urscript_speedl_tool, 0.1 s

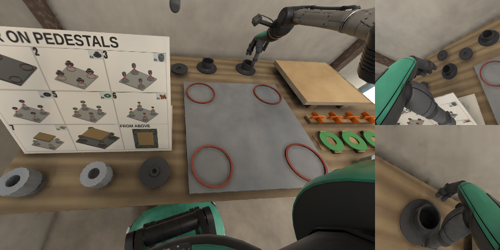R 350 318 634, 0 100 0, 8 0 100, 84, tips 15 -3 124, 24 96 125, 6 97 126, -10 41 66, -21 39 60. L -29 53 294, 0 100 0, 26 0 -97, 96, tips 15 12 123, 21 -106 124, 4 -106 125, -13 -107 122, -28 -104 102. Base. Head -16 41. Camera 369, 6 84 55, 100 -8 0

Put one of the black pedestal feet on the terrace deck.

speedl(in_tool([-0.001, 0.002, 0.076, 0.00, 0.00, 0.00]), a=5) # right
rq_move(33) # right
set_thumb([0.000, 0.000, 0.000]) # right
set_index([0.000, 0.000, 0.000]) # right
set_middle([0.000, 0.000, 0.000]) # right
set_ring([0.000, 0.000, 0.000]) # right
set_little([0.000, 0.000, 0.000]) # right
speedl(in_tool([0.000, 0.000, 0.000, 0.00, 0.00, 0.00]), a=5) # left
rq_move(0) # left
set_thumb([0.000, 0.000, 0.000]) # left
set_index([0.000, 0.000, 0.000]) # left
set_middle([0.000, 0.000, 0.000]) # left
set_ring([0.000, 0.000, 0.000]) # left
set_little([0.000, 0.000, 0.000]) # left
set_base([0.000, 0.000, 0.00])
set_head([0.00, 0.00])
